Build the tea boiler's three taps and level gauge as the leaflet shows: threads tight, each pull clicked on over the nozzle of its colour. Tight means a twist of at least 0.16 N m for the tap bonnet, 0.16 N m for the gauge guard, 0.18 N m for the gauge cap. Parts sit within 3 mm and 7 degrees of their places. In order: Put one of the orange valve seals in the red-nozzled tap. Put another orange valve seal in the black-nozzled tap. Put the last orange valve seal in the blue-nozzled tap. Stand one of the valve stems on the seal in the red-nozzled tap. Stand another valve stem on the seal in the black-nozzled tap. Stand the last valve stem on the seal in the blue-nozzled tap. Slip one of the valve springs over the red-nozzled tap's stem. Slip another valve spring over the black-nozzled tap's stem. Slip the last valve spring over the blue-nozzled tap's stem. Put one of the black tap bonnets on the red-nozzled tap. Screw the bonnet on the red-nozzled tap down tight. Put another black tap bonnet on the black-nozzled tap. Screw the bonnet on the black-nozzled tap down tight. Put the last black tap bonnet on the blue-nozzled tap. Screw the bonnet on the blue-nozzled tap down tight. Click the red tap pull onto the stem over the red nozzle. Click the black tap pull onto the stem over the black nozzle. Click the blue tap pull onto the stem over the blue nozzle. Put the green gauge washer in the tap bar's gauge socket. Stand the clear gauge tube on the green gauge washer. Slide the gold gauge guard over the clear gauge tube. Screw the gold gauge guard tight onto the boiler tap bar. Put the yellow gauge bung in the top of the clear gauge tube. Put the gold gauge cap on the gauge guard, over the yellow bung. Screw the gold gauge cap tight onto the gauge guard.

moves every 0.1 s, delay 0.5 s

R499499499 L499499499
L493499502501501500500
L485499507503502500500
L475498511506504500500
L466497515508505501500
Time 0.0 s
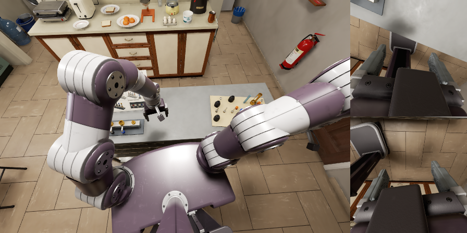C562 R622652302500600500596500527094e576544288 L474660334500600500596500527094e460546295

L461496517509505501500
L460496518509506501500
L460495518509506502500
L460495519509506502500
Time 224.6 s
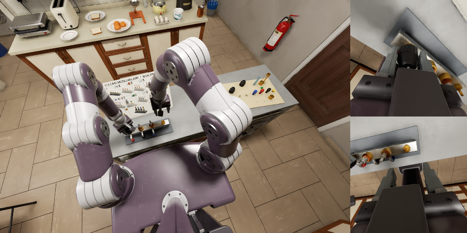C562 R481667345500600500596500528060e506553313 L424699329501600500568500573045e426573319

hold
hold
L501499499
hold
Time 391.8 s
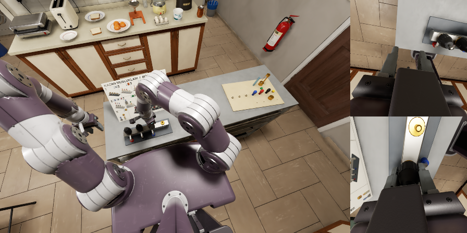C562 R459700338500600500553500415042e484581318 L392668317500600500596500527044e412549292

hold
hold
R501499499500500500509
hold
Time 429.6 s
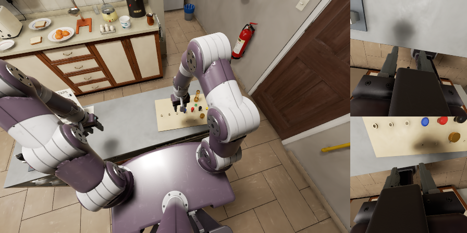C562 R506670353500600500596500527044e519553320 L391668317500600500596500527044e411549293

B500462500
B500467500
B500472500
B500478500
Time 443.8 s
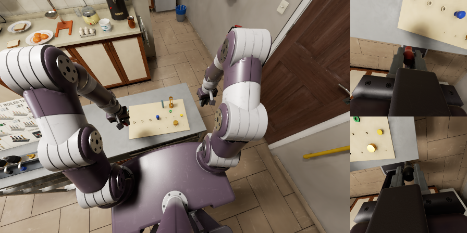C562 R541665358500600500596500527023e538549319 L429666327500600500596500527024e434546298

B500543500
B500547500
B499551500
B499555500
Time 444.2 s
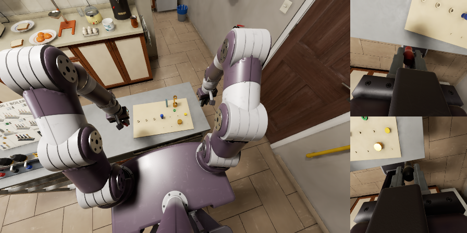C562 R541664358500600500596500527023e538549319 L429667327501600500596499527024e435546298

B500559500
B500563500
B499566500
B499567500
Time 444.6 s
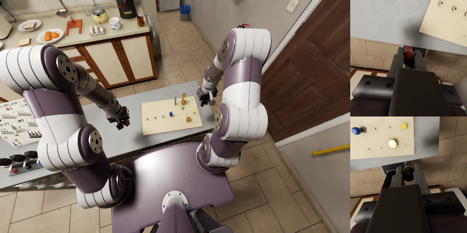C562 R541665358500600500596500527023e538549319 L429667327500600500596500527024e434546298

B500569499
B500571499
B499573500
B499573500
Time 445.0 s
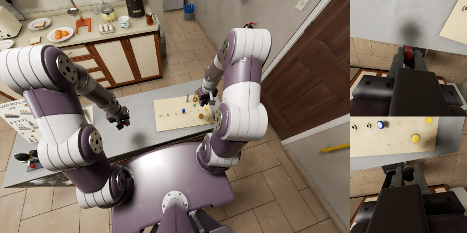C562 R541665358500600500596500527023e538549319 L429667327500600500596500527024e434546298

B499573500
B499573500
B499573500
B499572500
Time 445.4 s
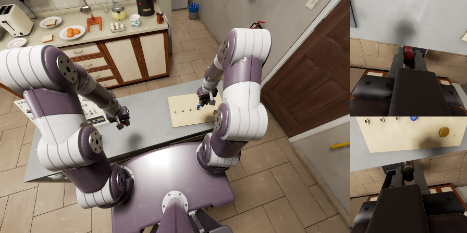C562 R542664358500600500596500527023e539549319 L429667327500600500596499527024e435546298

B500570500
B500568500
B499566500
B499563500
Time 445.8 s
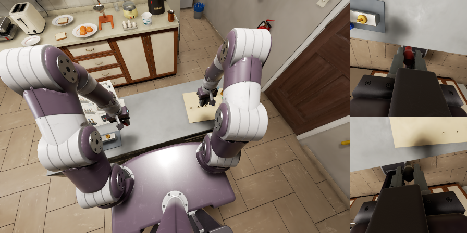C562 R542664358500600500596500527023e539549319 L430667327501600500596499527024e435546298

B500560500
B500556500
B499552500
B499548500
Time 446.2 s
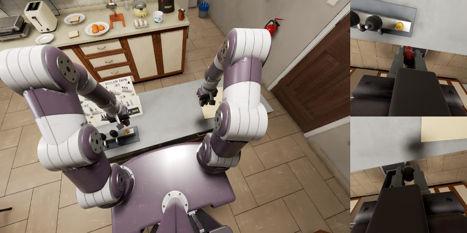C562 R542664358500600500596500527023e540549319 L430667327501600500596499527024e436546299

B500544500
B500538500
B499533500
B499529500
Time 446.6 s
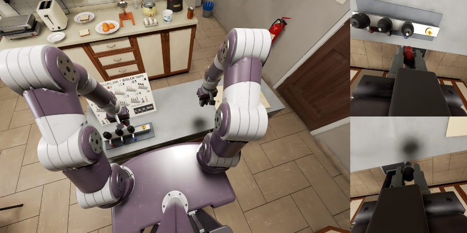C562 R542664358500600500596500527023e540549319 L430667327501600500596499527024e436546299

B500523500
B500517500
B500512500
B500507500
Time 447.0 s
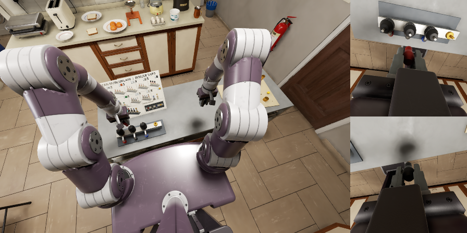C562 R542664358500600500596500527023e540549319 L430667327501600500596499527024e436546299

hold
hold
hold
hold
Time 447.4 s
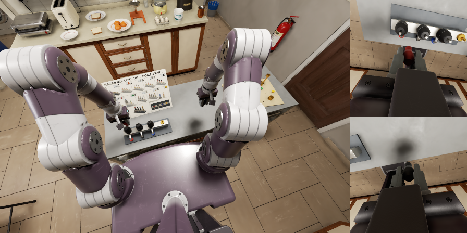C562 R542664358500600500596500527023e540549319 L430667327501600500596499527024e436546299

hold
hold
L498503500
L496506501
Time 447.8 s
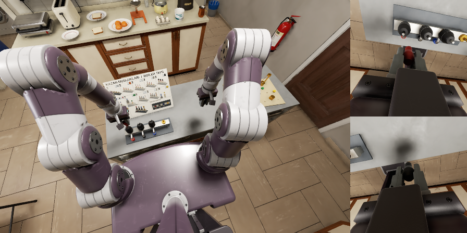C562 R542664358500600500596500527023e539549319 L430667327501600500596499527024e435546298

L493509502
L492512503
L491513503
L491512503
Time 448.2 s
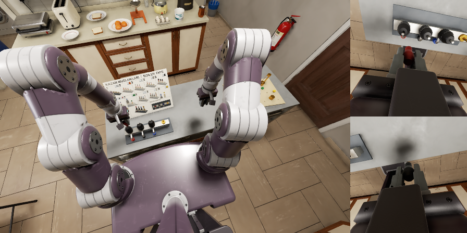C562 R542664358500600500596500527023e539549319 L430667327501600500596499527024e435546298

L493510501500500501500
L496506500
L498502500
hold
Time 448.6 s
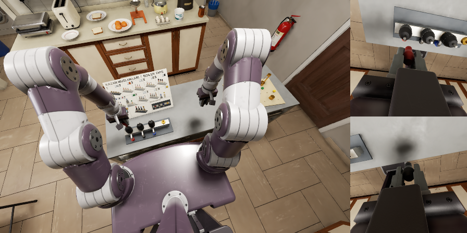C562 R542664358500600500596500527023e539549319 L427671328501600500596499527024e433549302

hold
hold
L500500499
L500500500500499500500
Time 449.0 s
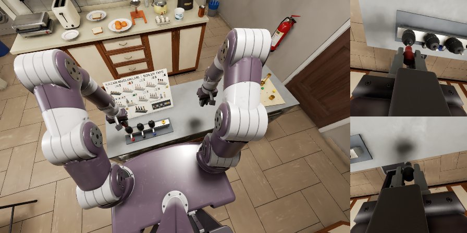C562 R542664358500600500596500527023e539549319 L424676329500600500596500527024e431553305

L500501500
L500502499
L500503499
L500503499501500500500
L500503499
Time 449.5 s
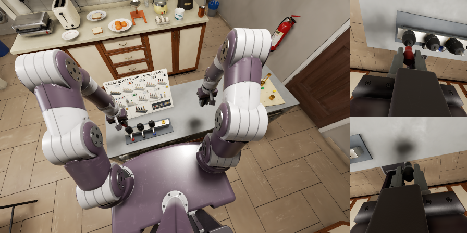C562 R542664358500600500596500527023e539549319 L424676329500600500596500527024e430553306

L500503499
L500503499
L500503499
L500503499
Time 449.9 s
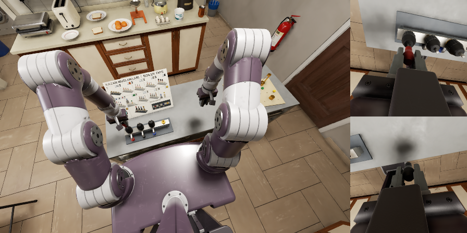C562 R542664358500600500596500527023e539549319 L424677330500600500596500527024e430554306

L500504499
L500504499
L500503499
L500503499
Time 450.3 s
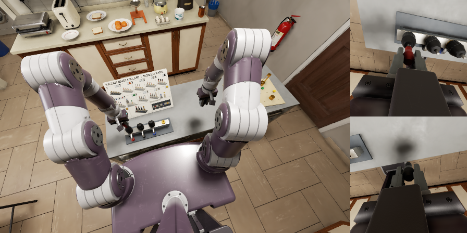C562 R542664358500600500596500527023e539549319 L424679329500600500596500527024e430555307

L500503499
L500503499
L500503499
L500499499
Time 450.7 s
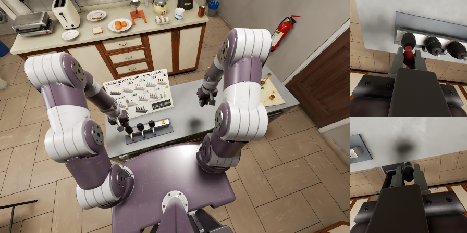C562 R542664358500600500596500527023e539549319 L424681330500600500596500527024e430557309

hold
hold
hold
hold
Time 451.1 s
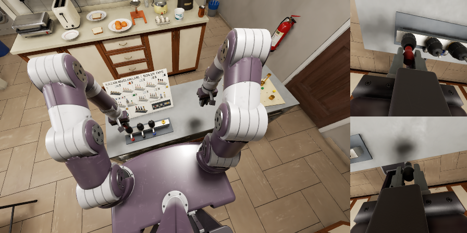C562 R542664358500600500596500527023e539549319 L424682330500600500596500528024e429558310

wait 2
L500500499
L500502499
L500503499
L500504499
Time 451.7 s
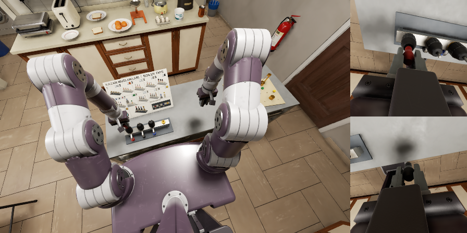C562 R542664358500600500596500527023e539549319 L424682330500600500596500527024e429558309

L500503499
hold
hold
hold
hold
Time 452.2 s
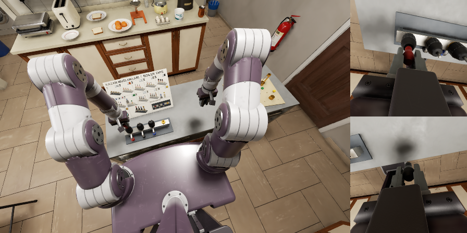C562 R542664358500600500596500527023e539549319 L424682330500600500596500528024e429558310

hold
hold
L500500499
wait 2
L500499499
L500498499
hold
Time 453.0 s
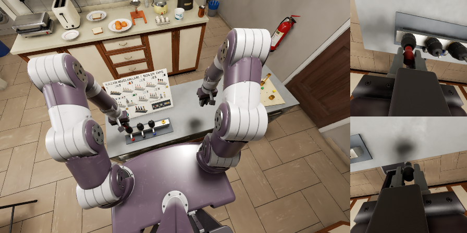C562 R542664358500600500596500527023e539549319 L424682330500600500596500527024e429558310

hold
hold
hold
hold
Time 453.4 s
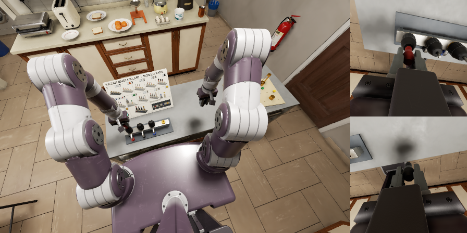C562 R542664358500600500596500527023e539549319 L424682330500600500596500527024e429558309

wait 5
L501499499
hold
hold
hold
L500498499
hold
L500499499
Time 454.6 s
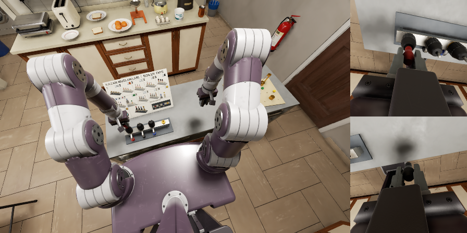C562 R542664358500600500596500527023e539549319 L424682330500600500596500528024e430558309

hold
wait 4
L500500499
L500501499500500500516
hold
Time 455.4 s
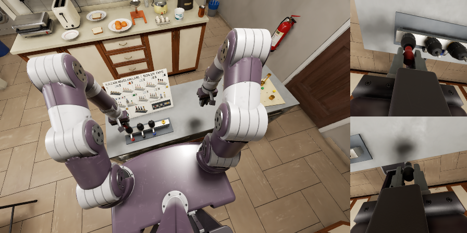C562 R542664358500600500596500527023e539549319 L424682330500600500596500527024e430558309

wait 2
R499499499 L500498499
R492499497 L500491499
R483499495 L500483498
R473499492 L499474498500501500505
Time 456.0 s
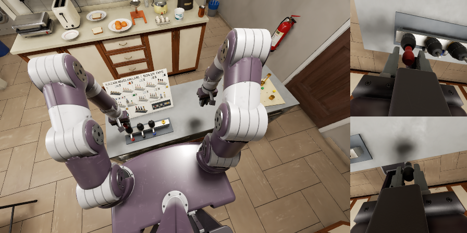C562 R542664358500600500596500527023e539549319 L424682330500600500596500527040e429558309

R467499490 L497470498500501500503
R464498490 L489475495499500500500
R464498490 L479484492
R463499491 L472491490
R463500491 L468494488
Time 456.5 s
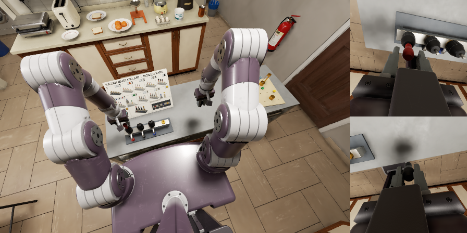C562 R536665357501600500596499527023e537549318 L424677329500600500596500527040e430555307

R464499491 L467495487
R465499490 L467495487
R465499490 L467494488
R465499491 L467494488500500501504
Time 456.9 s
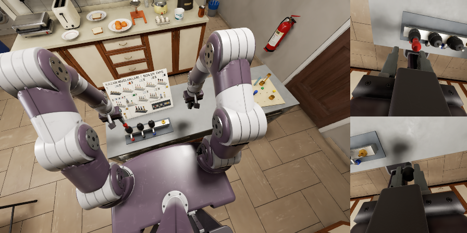C562 R521664353501600500596499527023e529548317 L418668327500600500596500527043e429548300

R464499491 L467495488
R464499490 L468496489500500500497
R465499490 L475497490
R465499491 L482497493
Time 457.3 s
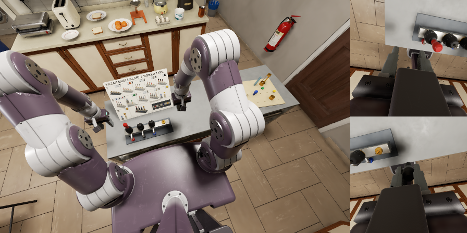C562 R506664350501600500596499527023e521548315 L404666322500600500596500527043e421547295

R465499491 L491498496
R465499490
R466501490
R466502491 L502498499500500501500
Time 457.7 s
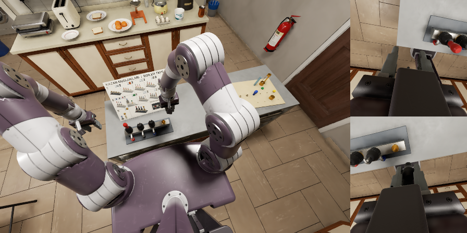C562 R490664346501600500596499527023e513550313 L390664318501600500596499527044e414547290

R466505491
R466508491500500500500 L501499499
R467510491
R467511492500499500500
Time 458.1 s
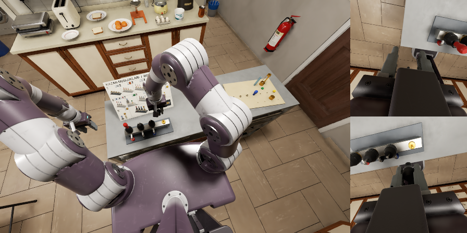C562 R474664342501600500596499527023e505552311 L386664317501600500596499527044e411548289

R468513492
R470513492500500500500
R478511494
R486509496
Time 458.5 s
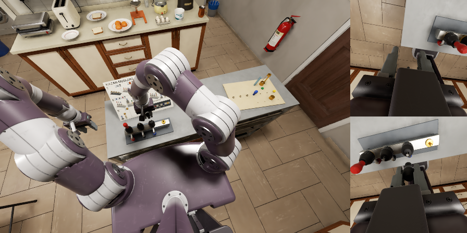C562 R459667338502600500596498527023e495557310 L386664317500600500596500527044e411547289

R494505497
hold
hold
hold
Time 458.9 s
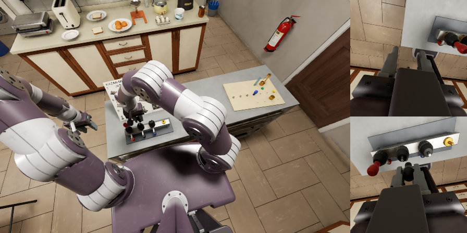C562 R446673335504600500596497527023e486565309 L386664317500600500596500527044e412547289

hold
hold
R502499500 L502499500
R503500500
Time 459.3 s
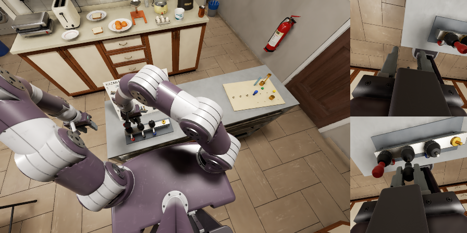C562 R443675334503600500596497527023e483568309 L386664317500600500596500527044e412547289

hold
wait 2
R501499500501500500500
R501499501
R501500501
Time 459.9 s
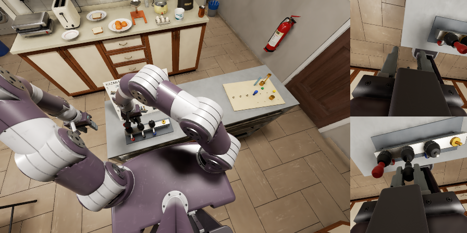C562 R443675334503600500596497527023e483568309 L386664317500600500596500527044e412547289

R501501500
R501502500
R501504499
R501504499
R501503499
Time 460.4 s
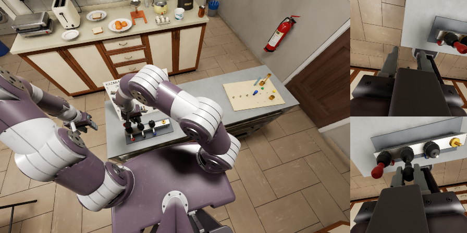C562 R443675335503600501596497527023e483568309 L386664317500600500596500527044e412547289

R502503499
R502504499
R501504499
R501503500
